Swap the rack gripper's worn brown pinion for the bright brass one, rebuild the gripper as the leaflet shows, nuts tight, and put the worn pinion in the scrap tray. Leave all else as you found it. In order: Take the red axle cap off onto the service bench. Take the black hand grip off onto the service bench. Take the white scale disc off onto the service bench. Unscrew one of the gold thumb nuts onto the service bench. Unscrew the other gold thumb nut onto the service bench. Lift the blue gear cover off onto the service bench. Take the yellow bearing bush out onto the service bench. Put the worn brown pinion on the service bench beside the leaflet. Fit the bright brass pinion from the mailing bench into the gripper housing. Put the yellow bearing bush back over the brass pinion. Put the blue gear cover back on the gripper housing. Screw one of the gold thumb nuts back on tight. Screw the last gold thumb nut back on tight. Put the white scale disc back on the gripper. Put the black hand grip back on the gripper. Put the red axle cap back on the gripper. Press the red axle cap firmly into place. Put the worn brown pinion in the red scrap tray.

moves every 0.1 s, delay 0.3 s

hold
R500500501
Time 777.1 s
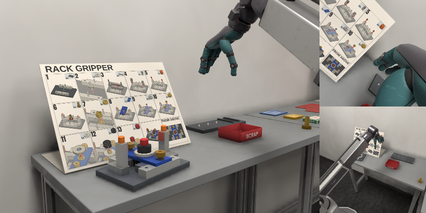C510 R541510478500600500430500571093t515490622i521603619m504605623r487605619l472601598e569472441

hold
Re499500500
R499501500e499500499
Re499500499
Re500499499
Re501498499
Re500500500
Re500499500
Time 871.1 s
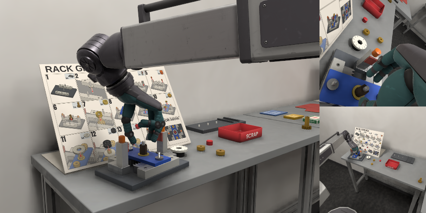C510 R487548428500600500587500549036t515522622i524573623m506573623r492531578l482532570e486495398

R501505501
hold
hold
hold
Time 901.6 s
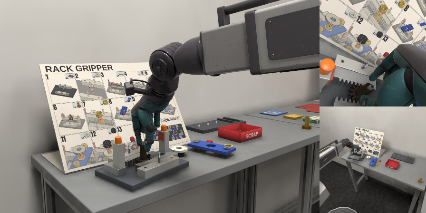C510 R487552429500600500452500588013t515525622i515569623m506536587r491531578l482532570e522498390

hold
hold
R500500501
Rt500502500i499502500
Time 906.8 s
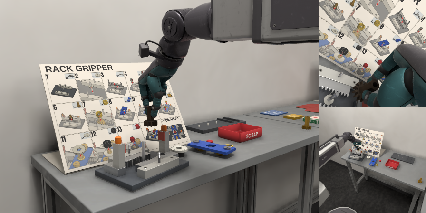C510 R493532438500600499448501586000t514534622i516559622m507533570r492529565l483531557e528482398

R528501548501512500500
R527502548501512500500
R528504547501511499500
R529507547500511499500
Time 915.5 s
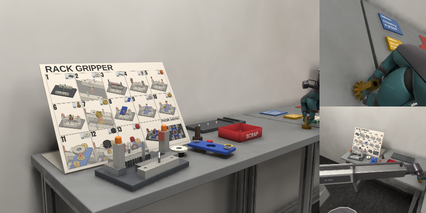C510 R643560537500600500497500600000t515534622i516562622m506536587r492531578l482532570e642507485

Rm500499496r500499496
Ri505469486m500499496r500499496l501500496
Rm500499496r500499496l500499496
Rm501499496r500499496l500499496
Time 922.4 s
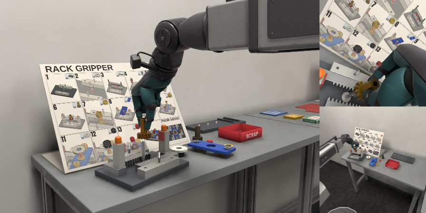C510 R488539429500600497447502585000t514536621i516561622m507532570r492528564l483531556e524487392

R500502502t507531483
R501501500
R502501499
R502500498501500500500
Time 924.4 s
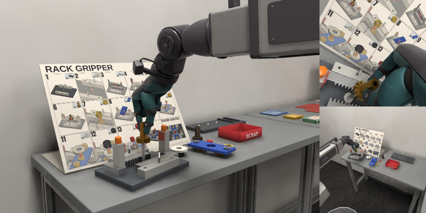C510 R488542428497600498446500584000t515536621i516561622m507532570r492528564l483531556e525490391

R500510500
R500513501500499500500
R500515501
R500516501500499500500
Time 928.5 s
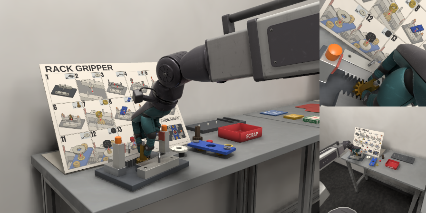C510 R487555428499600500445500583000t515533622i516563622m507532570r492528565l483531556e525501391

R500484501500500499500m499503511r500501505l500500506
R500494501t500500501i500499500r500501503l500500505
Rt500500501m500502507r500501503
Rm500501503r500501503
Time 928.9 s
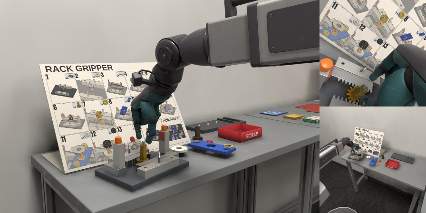C510 R487546428499600500445500583013t515525621i515571623m507534578r492530573l482531564e525493391

Rm500501502l500501502
Rt500497501i500505500m499502505
Rt500486502i502516500m499514521
Rt500474501i505525498m498534533
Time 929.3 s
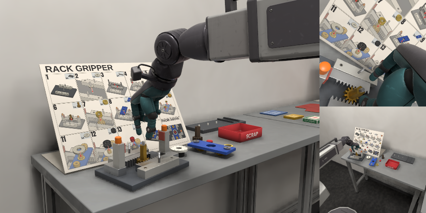C510 R487544428500600500445500583013t515525622i515570623m506536585r492531576l482531568e524491391

Rt500470499i505526496m500556531l500501501
Rt500478498i503519496m501549516
Ri505510497m501534503
Rm501517499
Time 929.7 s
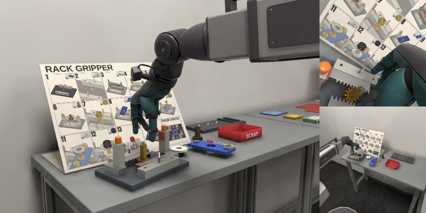C510 R488544428500600500445500583052t515507624i518590622m505558614r492531578l482532569e524492391

Ri503501500
R500498501t500501500i501498501m500497500
R502489502t500505500i500495502m500491500
R506479505500499500500t500509500i500493502m500488500
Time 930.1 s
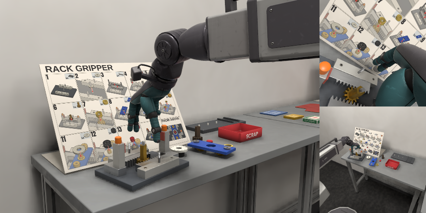C510 R488544428500600500445500583093t515490622i524604619m506603623r492531578l482532570e524492391

R514475511500498500500t500510500i500491503m500489500
R523479518500497500500t500510500i500490503m500489500
R534491525500497500500t500510500i500491502m500489500
R542502529500496500500t500510500i500491501m500489500
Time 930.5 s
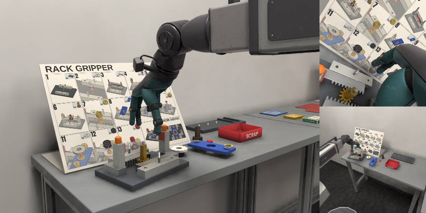C510 R489538429500600500444500583084t515497622i524598621m506594623r492531578l482532570e525488391

R545511530500495500500t500509500i500491500m500495500
R545515530500495500500t500507500i500490500m500495500
R543518530500496500500t500507500i500496500
R541519530500496500500t500507500i500496500
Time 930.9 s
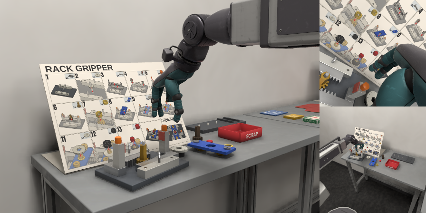C510 R502535438500600500440500580062t515507622i524587623m506581623r492531578l482532570e537484399

R540521529500496500500t500499500m500498500
R539522529500496500500t501508498i499492499m500492498r500499497l501500498
R539523529500496499500t500498500i500499500m501500500r499500500l500500501
R540523529500496499500t500502500i500499500
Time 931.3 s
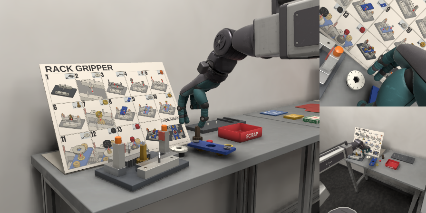C510 R522543452499600500434500575045t515517622i524579623m506577623r492531578l482532570e553490410

R541523529500496499500i500502500
R540521528500496500500
R533518523500496500500
R524514517l501500500
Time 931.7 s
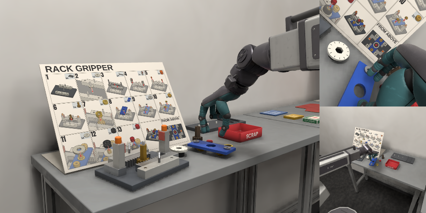C510 R539553464500600499430500571042t515518622i524575623m507575623r491531578l481532570e567498422

R512508510501499499500
hold
R500500501
hold
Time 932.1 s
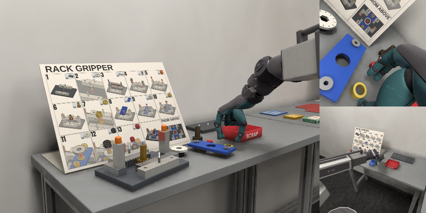C510 R551560473499600499426500568042t515519622i523576623m507576623r491531578l481532570e579504432

R499501500
R496506496
R493511493
R494512495
R497511498
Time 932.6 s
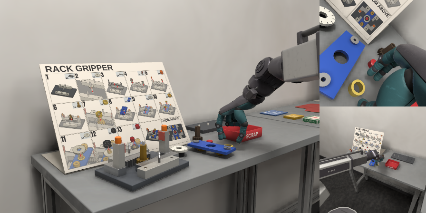C510 R552560473500600500426500568042t515519622i523576623m507576623r491531578l482532570e580505433

R499507500
hold
hold
hold
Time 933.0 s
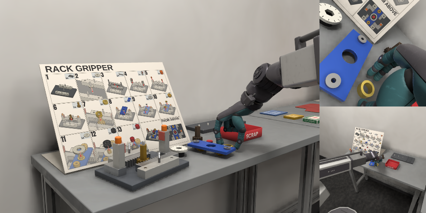C510 R550564471500600500426500568042t515519622i523576623m507576623r491531578l482532570e578509431

hold
R499500500
hold
R499500500
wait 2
Rt500504500i500497500m500496500
Rt500505500i500496500m500495500
Rt500505500m500494500
Rt500505500i500497500m500494500
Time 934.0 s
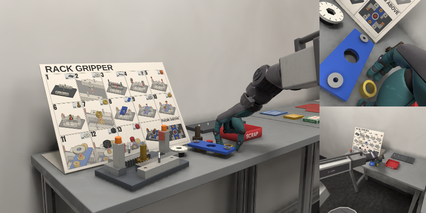C510 R549565471500600500426500568042t515519622i523576623m507576623r491531578l482532570e578509431

Rt500504500i500497500m500494500
Rt500505500i500497500m500494500
Rt500505500i500497501m500494500
Rt500500499m500499500
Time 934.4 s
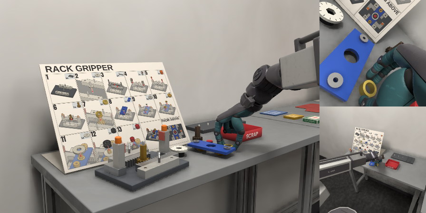C510 R549565471500600500426500568030t515525622i523571623m507569623r491531578l482532570e578509431

R500500501499500500500t500500499i500495500
Ri500493499
Ri500491498
R499500500i500494499
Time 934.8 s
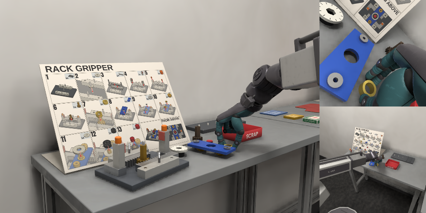C510 R549565471500600500426500568025t515527622i523568624m507566624r491531578l482532570e578509431

Rt500507499i500498500m499496499r500500499l501500500
Rt501514496i499497499m499493497r501499496l501500497
Rt501517494i499494498m499491496l502499496
Rt501515495i499492498m500491496r500499496
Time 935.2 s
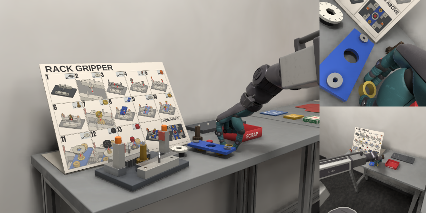C510 R549565471500600499426500568022t515526622i524561622m507565623r491531578l482532570e578509431

Rm500490497r500499496l502500496
Rr500499496l502500496
Rr500499496l501499496
Rr500499496l501499496
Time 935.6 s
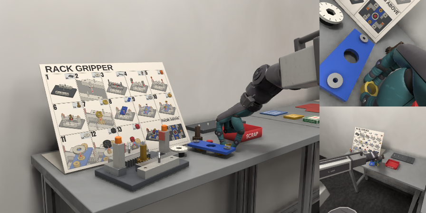C510 R549565471500600500426500568018t516530621i524561622m506564623r492530575l483531566e578509431

hold
Rr500499496l500500497
R500499501r500499496
R500498501
R500497500t500514496i498493498r500500496l500501498
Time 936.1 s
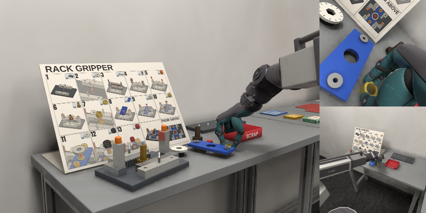C510 R549565471500600500426500568018t516529621i524560622m506564623r492529570l484530560e578509431

R499496500
R499494500
R499492500
R500491500t501515495r500501498
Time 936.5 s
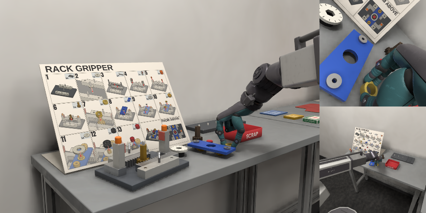C510 R550564471500600500426500568018t515529622i523560622m506564623r492528566l483531557e578508431

R500491501
hold
R499498501
hold
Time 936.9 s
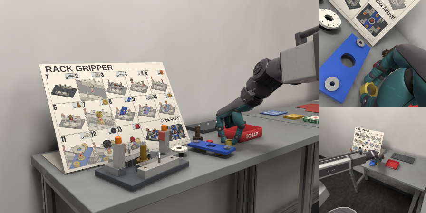C510 R550560471500600500426500568018t515529622i523560622m506564623r492529564l483531556e578506431

hold
R496489498
R491476494501500500500
R479469486
R468470479
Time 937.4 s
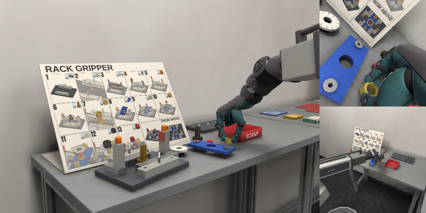C510 R549559471500600500426500568018t515529622i523560622m506564623r492529564l483531556e578504431

R459476474
R455481471
R454485471500500501500
R454488470501500501500
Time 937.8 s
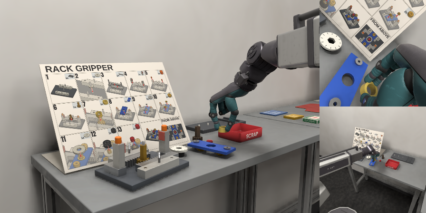C510 R541548465500600501426500568018t515529622i523560622m506564623r492529564l483531556e572495425

R453487470
R452486469
R453487469
R454489469
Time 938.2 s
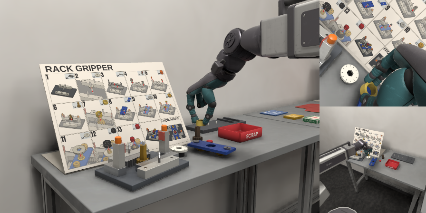C510 R523541453500600501427499568018t515529622i523560622m506564623r492529564l483531556e557489414

R455492469
R457498469500499501500
R464509474501499501500
R473520482
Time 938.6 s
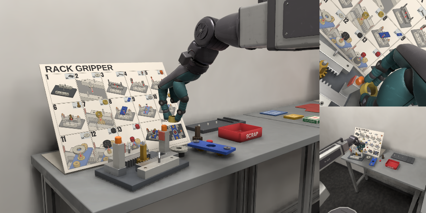C510 R503536439500600502427499568018t515529622i523560622m506564623r492529564l483531556e541485402

R485526491
R494525497
R499515500
Rt500515495i499495499
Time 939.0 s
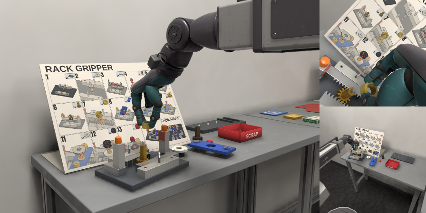C510 R488539428500600503426498567018t515529622i523560622m506564623r492529564l483531556e529488393

R501500501
hold
hold
hold
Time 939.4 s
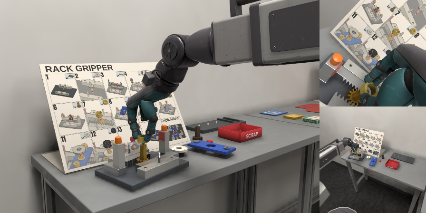C510 R486546427499600503426498567018t515529622i523560622m506564623r492529564l483531556e527493393

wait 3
R498503503497500498500
R497505505493501496500
R497506505493501496500
R498505504495500496500
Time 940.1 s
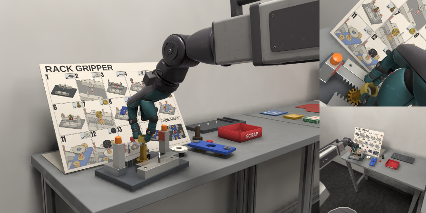C510 R486545427499600503426497567018t514529622i523560622m506564623r492529564l483531556e528493393

R500504501
R501502500
R503501498
R503500498
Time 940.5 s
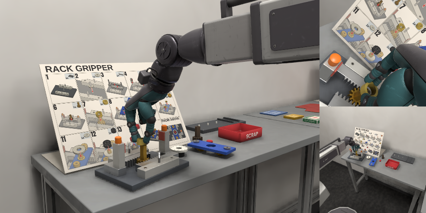C510 R485548428505600495427507568018t514529622i523560622m506564623r492529564l483531556e524493398

R502500498503500503500
R501500498505500506500m499489495
R500500498505500506500
R500500498504500505500
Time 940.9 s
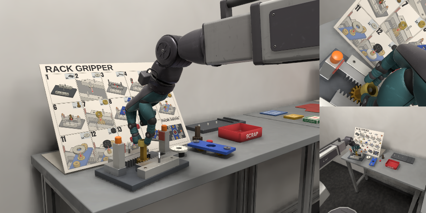C510 R486548428505600494427508567018t514529621i523560622m506564623r492529564l483531556e524493397

R501500500503500503500
R502501502
R502501504
R501501504
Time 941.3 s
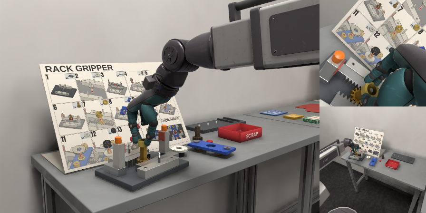C510 R486548427499600500426499568018t514529621i523559622m506564623r492529564l483531556e528496393

hold
hold
R499501501
R498501500
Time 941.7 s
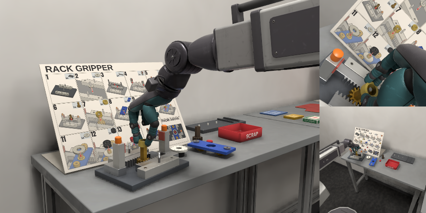C510 R486548428497600502426496568018t514529622i523559622m506564623r492529564l483531556e529496393

hold
hold
hold
R500507501
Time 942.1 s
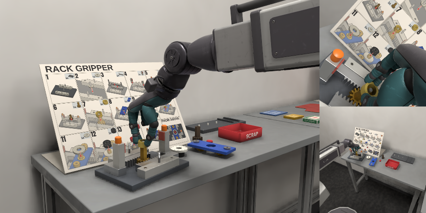C510 R486549428497600502426496568018t514529622i523559622m506564623r492529564l483531556e528496393

R500513501
R500517501
R501516501
R501513501
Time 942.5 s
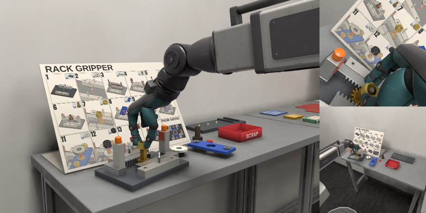C510 R486551428497600502426496568018t514529622i523559622m506564623r492529564l483531556e528497393

R501509500
hold
hold
hold
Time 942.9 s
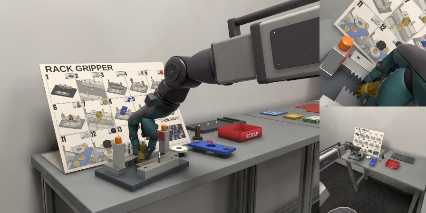C510 R486557428497600502426496568018t514529622i523559622m506564623r492529564l483531556e528502393

Rt501508498i500498499m500495498
R500501501t500501500i500501500m500501500r500500499
Rt500499500r500500499
R500500501r499500500
Rt500499500i500501501m500501500r499500500
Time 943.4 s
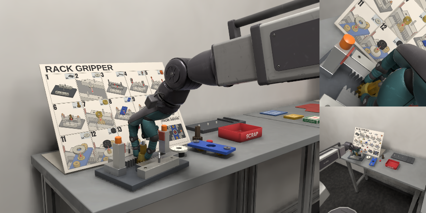C510 R486557428497600503426496568018t514529622i523559622m506564623r492529564l483531556e528503393

R500497501t500499500r500501500
R500487502500501500500t500495500i500505501m500505500r500500501l500500501
R502475503500502500500t500492500i500512500m500508500r500500505l500499505
R508467507500507500500t501490500i500515500m500511500r500499506l500500509
